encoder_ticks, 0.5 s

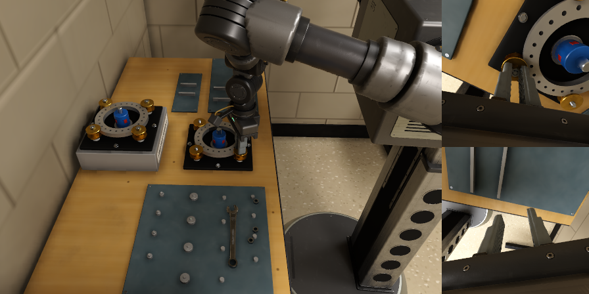R joints 118 59 -121 127 -76 8 -54, 410 -383 160, 0 1 -100, 50 -87 0, 36. L joints 107 -5 -129 111 -47 2 -134, 412 27 54, 1 0 -100, 41 -91 1, 12. Torso joints 727. Base. Camera 399 752 727, 7 -73 -68, -100 -10 0
3388,2715,676,3491,1181,2134,1428,36,3266,1986,580,3314,1518,2072,522,12,727,0,0,2048

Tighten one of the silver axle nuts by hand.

3387,2714,676,3490,1181,2134,1428,36,3268,1986,581,3314,1517,2074,522,27,727,0,0,2048
